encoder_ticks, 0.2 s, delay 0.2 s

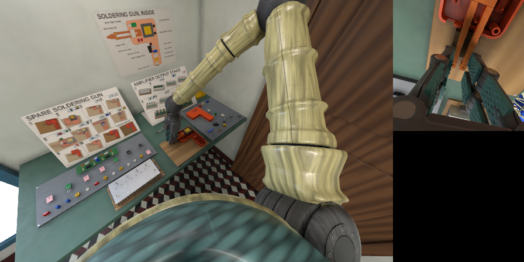R joints 129 28 28 118 -53 -33 -57, 631 -123 854, -5 22 -97, -96 -27 -1, 21. Torso joints 606. Base. Head -27 47. Camera 122 -36 1454, 61 -30 -73, -45 -89 0
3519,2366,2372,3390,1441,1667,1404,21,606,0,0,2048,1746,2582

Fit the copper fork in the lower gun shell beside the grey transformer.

3534,2373,2379,3393,1453,1650,1399,13,606,0,0,2048,1748,2581
